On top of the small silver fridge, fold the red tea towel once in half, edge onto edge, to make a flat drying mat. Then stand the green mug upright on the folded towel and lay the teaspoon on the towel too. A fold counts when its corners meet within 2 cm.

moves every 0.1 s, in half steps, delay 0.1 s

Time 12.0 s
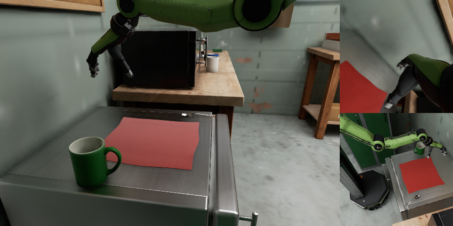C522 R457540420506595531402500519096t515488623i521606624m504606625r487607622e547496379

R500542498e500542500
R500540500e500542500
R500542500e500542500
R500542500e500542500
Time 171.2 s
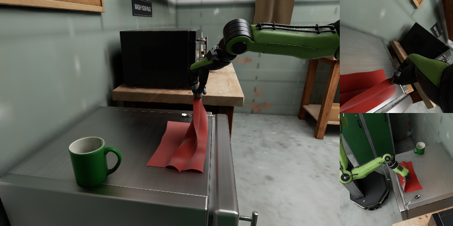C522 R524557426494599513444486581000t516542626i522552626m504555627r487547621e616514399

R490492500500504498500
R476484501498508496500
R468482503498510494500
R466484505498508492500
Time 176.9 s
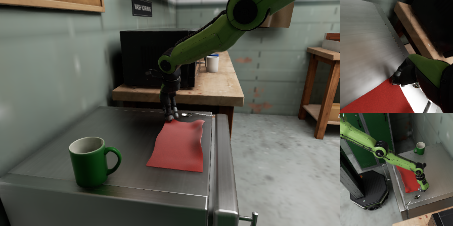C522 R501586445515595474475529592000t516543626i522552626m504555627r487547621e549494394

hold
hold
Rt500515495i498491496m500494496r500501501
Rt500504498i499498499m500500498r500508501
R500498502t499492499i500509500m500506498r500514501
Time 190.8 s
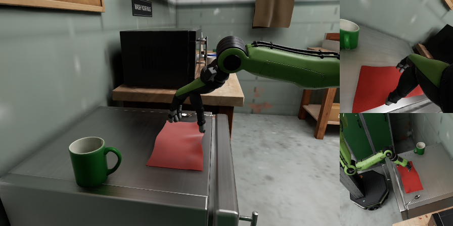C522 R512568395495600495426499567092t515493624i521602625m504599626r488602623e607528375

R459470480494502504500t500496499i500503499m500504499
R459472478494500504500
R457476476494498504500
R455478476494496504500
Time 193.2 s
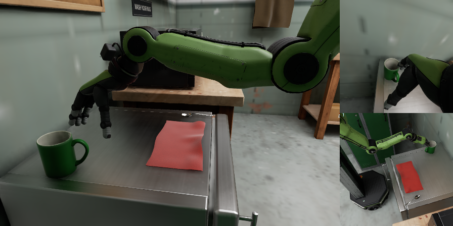C522 R456557366480594472418500558096t515488623i521606624m504606625r487607622e558521354

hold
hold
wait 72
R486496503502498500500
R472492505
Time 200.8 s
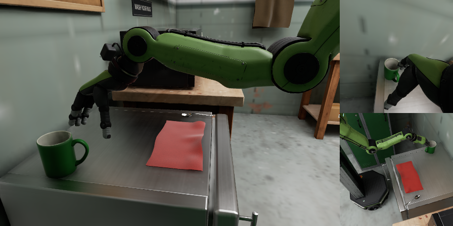C522 R456557366480594471418500558096t515488623i521606624m504606625r487607622e558521354

R464488508502498498500
R462490510502498498500
R458490510502498498500
R456492510502498498500
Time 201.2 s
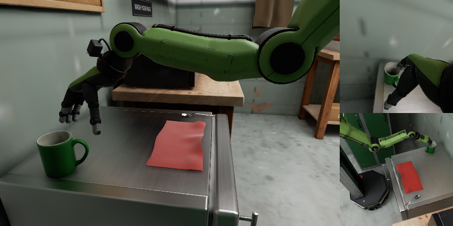C522 R448555368482594473417500556096t515488623i521606624m504606625r487607622e549514356

R454494510502496500500
R452496510504496500500
R454498512
R456498512502498500500
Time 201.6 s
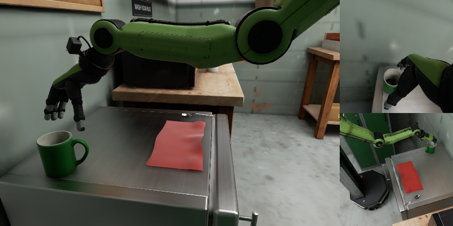C522 R438554370483595474416500554096t515488623i521606624m504606625r487607622e539504358

R462498510
R468496507502498500500
R482498505
hold
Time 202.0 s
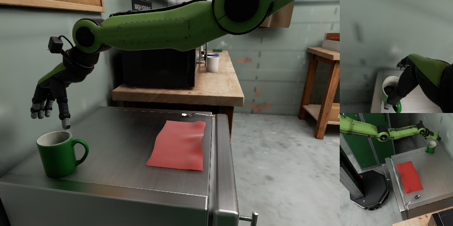C522 R430554371484595475415500553096t515488623i521606624m504606625r487607622e530493360

hold
hold
hold
hold
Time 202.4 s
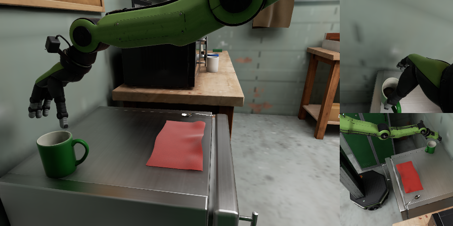C522 R430554371484595475415500553096t515488623i521606624m504606625r487607622e530493360

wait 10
R500502500
hold
R500502500
R500502500e498502500
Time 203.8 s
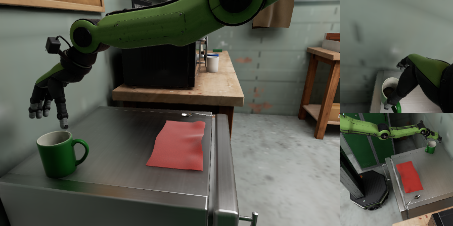C522 R430554372484595475415499553096t515488623i521606624m504606625r487607622e530493360

R500504500e498506500
R500504500e498506500
R500504500e498506500
R500506500e498506500
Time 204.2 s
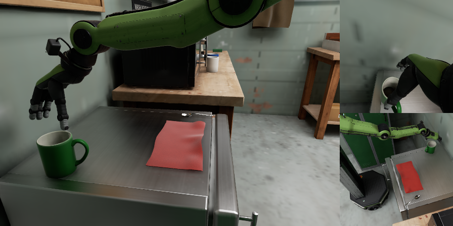C522 R430555372484595475415500553096t515488623i521606624m504606625r487607622e530494360

R500506498e498506500
R500506498e500506500
R500506500e500508500
R500508500e500510500
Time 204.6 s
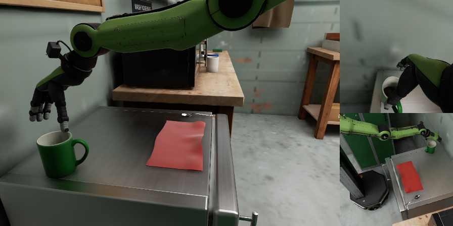C522 R430556371484595475415500553096t515488623i521606624m504606625r487607622e530495360

R500508500e500508500
R500508500e498508500
R500508500e500508500
R500510500e500510500
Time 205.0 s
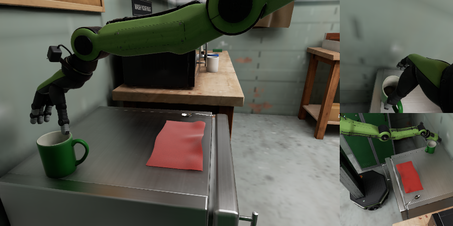C522 R430558372484595475415500553096t515488623i521606624m504606625r487607622e530497360

R500510500e500510500
R500510500e500510500
R500508500e500510500
R500510500e500510500
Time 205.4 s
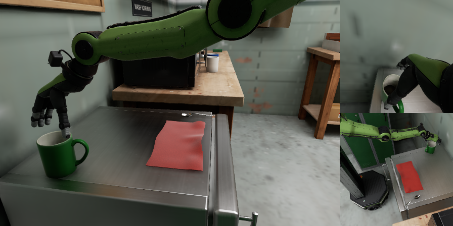C522 R430560372484595475415500553096t515488623i521606624m504606625r487607622e530499360

R500510498e500510500
R500510498e500512500
R500510500e500512500
R502512500e500512500
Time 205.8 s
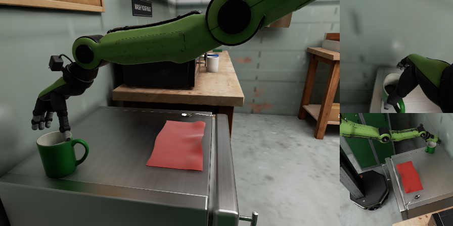C522 R430562371484595475415500553096t515488623i521606624m504606625r487607622e530501360

R500512500e500510500
R500510500e498510500
R500510500e498512500
R500510500e500512500
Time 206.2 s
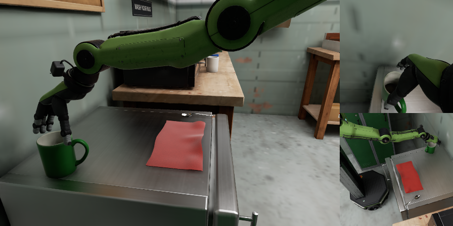C522 R430565372484595475415500553096t515488623i521606624m504606625r487607622e530503360

R500512500e500512500
R500510500e500510500
R500510500e500510500
R500510500e500510500
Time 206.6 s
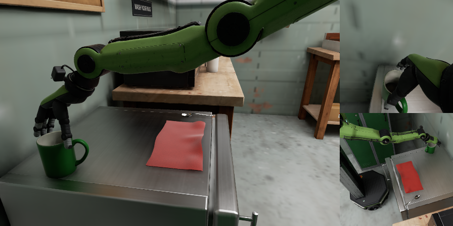C522 R430567372484595475415499553096t515488623i521606624m504606625r487607622e530506360

R500510500e500510500
R500510500e500510500
R500510500e500510500
R500510500e500510500
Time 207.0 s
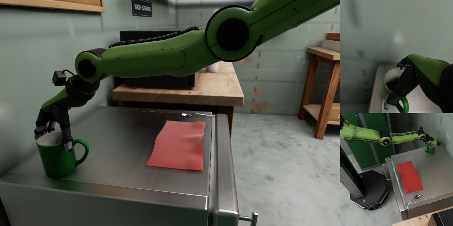C522 R430569372484595475415499553096t515488623i521606624m504606625r487607622e530508360

R500508498e500510500
R500508498e500508500
R500508500e500508500
R500508500e500508500
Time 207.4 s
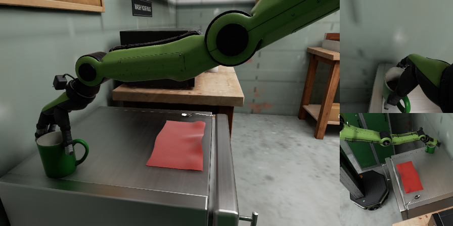C522 R430571371484595475415500553096t515488623i521606624m504606625r487607622e530510360

R500506500e500508500
R500506500e500506500
R500506500e500506500
R500506500e500506500
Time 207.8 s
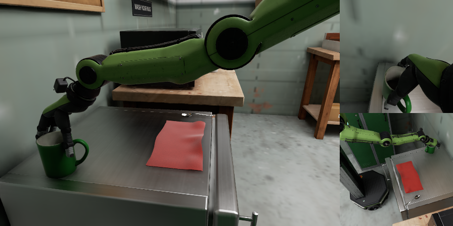C522 R430573372484595475415500553096t515488623i521606624m504606625r487607622e530511360

R500506500e500506500
Re500504500
R502504500
R500504500
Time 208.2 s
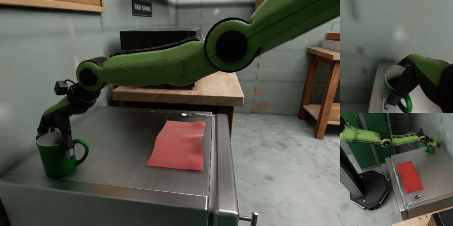C522 R430574372484595475415499553096t515488623i521606624m504606625r487607622e530512360

R500504500e498504500
hold
R502504498
hold
